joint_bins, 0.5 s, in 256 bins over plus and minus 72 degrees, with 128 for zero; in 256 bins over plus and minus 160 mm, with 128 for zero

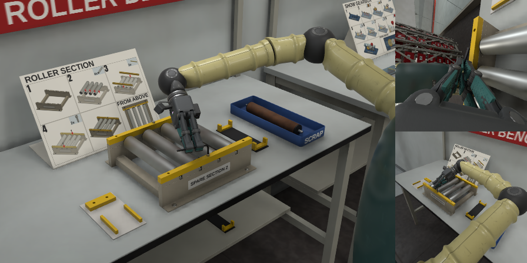R joints 106 25 72 86 -14 -85 -9, 658 84 137, -73 47 -49, 42 -25 -87, 4. Torso joints 506. Camera -58 959 783, 55 -69 -47, -78 -62 -1

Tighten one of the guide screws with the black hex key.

132 142 124 144 130 161 143 1 128
